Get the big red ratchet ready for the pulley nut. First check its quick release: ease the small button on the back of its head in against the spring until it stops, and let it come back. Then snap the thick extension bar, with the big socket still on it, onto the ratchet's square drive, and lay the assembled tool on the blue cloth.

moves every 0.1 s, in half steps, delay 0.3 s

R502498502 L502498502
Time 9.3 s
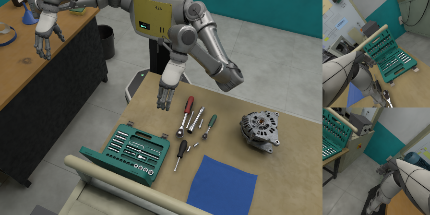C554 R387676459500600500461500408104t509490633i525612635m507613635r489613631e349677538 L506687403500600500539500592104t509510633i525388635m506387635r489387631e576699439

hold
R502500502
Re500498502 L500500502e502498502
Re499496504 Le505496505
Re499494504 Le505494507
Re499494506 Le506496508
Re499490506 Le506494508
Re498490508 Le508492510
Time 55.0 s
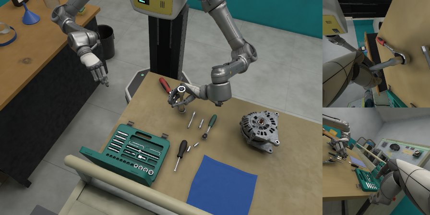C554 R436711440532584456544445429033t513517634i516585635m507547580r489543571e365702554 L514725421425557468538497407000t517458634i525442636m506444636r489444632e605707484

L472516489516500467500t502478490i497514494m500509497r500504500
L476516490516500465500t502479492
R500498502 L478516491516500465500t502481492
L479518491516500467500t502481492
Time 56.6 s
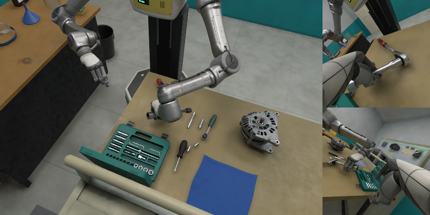C554 R436711440532584456544445429033t513517634i516585635m507547580r489543571e365702554 L500742414497600503538504408000t518453634i525444636m507448635r489448631e569688447

L496504501502500492500t502481492
L498500502501500496500t502481492
Lt502481492
Lt502481492
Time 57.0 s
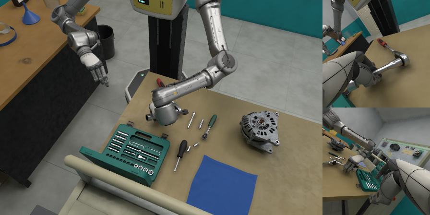C554 R436711440532584456544445429033t513517634i516585635m507547580r489543571e365702554 L500744414503600507538505408000t518453634i525444636m507448635r489448631e566686445

Lt502481492
Lt502481492
Lt502481492
Lt502481492
Lt502481492
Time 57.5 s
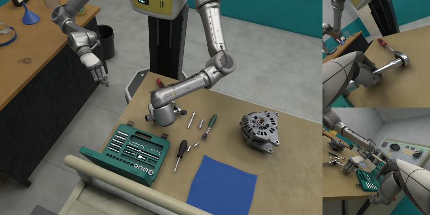C554 R436711440532584456544445429033t513517634i516585635m507547580r489543571e365702554 L499744414504600507539505408000t518453634i525444636m507448635r489448631e565686445

R502500500 L502494502t502481492
Lt502480492
Lt502480492
R502498502 Lt502480492
Lt502480492
Lt502480491
Lt501490496i499507497m499503498
L502500502t500500499i500501500m500501500
Lt500501500i500499500m500499500r500499500
L502500502
Lt500499500i499499500m500498500r500498500
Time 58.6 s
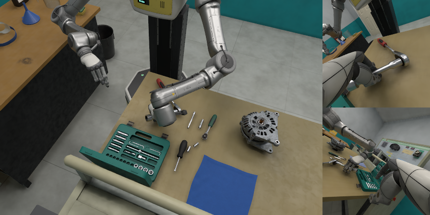C554 R436711440532584456544445429033t513517634i516585635m507547580r489543571e365702554 L500744414504600507539505408000t518453634i525444636m507448635r489448631e565686445

Lt500499500i499499500m500498500r500498500
Lt500502499i500495499m500494500r500494500
Lt499504499i500496499m500492500r500492500
Li500497498m500494500r500495500
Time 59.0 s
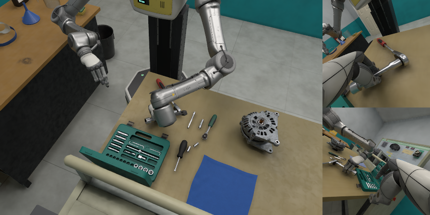C554 R436711440532584456544445429033t513517634i516585635m507547580r489543571e365702554 L500745414504600507539505408000t517457635i525441636m507447635r489447631e565687445

Lt500502499i500500499m500497500r500496499
Lt500502499i500499500m500498500r500496499
Lt499505499i500496501m499494500r499493499
Lt499509499i499492501m500492500r500491500
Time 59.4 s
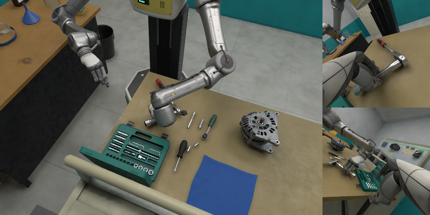C554 R436711440532584456544445429033t513517634i516585635m507547580r489543571e365702554 L500745414504600507539505408009t516463634i525437635m507438636r489438632e565687445

Lt498509500i500490500m500490500r500491500
Lt499507501i500492500m500491500r500492501
hold
Lt500501501i500498500r500498500
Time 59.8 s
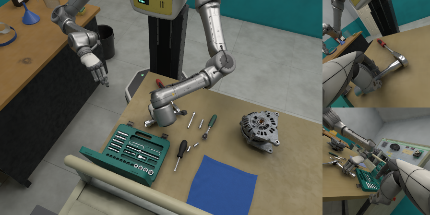C554 R436711440532584456544445429033t513517634i516585635m507547580r489543571e365702554 L500745414504600507539505408019t516468633i525433636m506433636r488432631e565687445

hold
Lt500499500
hold
hold
hold
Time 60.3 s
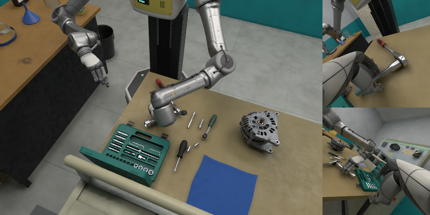C554 R436711440532584456544445429033t513517634i516585635m507547580r489543571e365702554 L500745414504600507539505408034t514474634i525425636m506424636r489424631e565687445

L500496502
L500476502500496500500
L502452502500490500500
L505442505500480500500e530476495
L508444510500472500500
L513460515498466500500
L516482520498464500500
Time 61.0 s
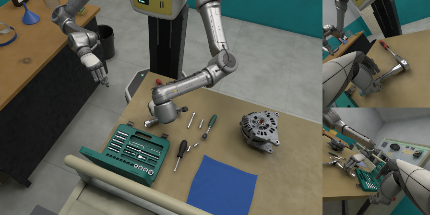C554 R436711440532584456544445429033t513517634i516585635m507547580r489543571e365702554 L500738414504600507543505410034t514474634i525425636m506424636r489424631e567685445

L517496522500464502500
L517500522500464502500
L517500524498464502500
L517500524498464500500
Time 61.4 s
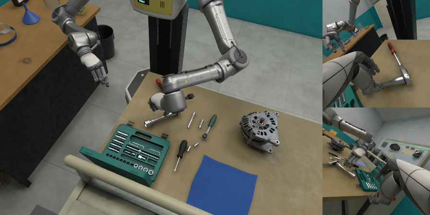C554 R436711440532584456544445429033t513517634i516585635m507547580r489543571e365702554 L502732417503600507564503424034t514474634i525425636m506424636r489424631e579683447

L517498522498462500500
L517498522498462500500
L517498522498464502500
L515498524498466502500
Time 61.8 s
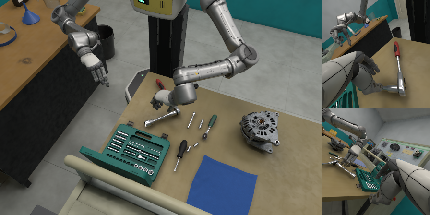C554 R436711440532584456544445429033t513517634i516585635m507547580r489543571e365702554 L506732422502600506583502444034t514474634i525425636m506424636r489424631e591684454

L515498524498464502500
L517498524496464499500
L517498524496464499500
L515498522498464502500
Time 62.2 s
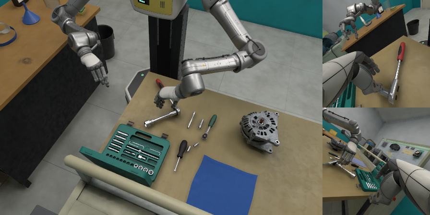C554 R436711440532584456544445429033t513517634i516585635m507547580r489543571e365702554 L509732426500600504595501468034t514474634i525425636m506424636r489424631e602685461

L515498522498464502500
L517500522498464500500
L515500524496464499500
L514500522496464499500
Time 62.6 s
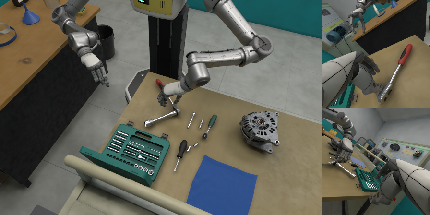C554 R436711440532584456544445429033t513517634i516585635m507547580r489543571e365702554 L512731430499600502600501495034t514474634i525425636m506424636r489424631e611685470

L509504516498464500500
L504510509500466500500
L501512504500470500500
L500510502498476500500
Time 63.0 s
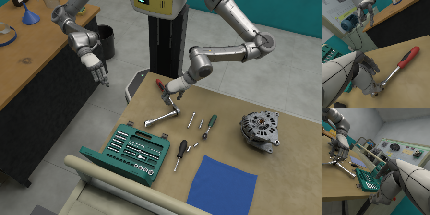C554 R436711440532584456544445429033t513517634i516585635m507547580r489543571e365702554 L516732435500600500597500526034t514474634i525425636m506424636r489424631e618689480

L500506502498486500500
hold
hold
hold
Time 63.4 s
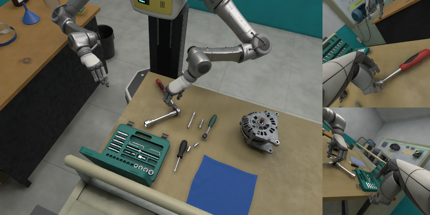C554 R436711440532584456544445429033t513517634i516585635m507547580r489543571e365702554 L516734435500600500591500542034t514474634i525425636m506424636r489424631e617694484

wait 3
L500500502
hold
L500500502
hold
hold
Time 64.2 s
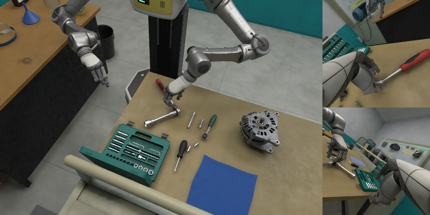C554 R436711440532584456544445429033t513517634i516585635m507547580r489543571e365702554 L516734435500600500591500543034t514474634i525425636m506424636r489424631e617695485

L501514504
L501530504
L502536502500498500500
L502532502
L502526502
L502520502
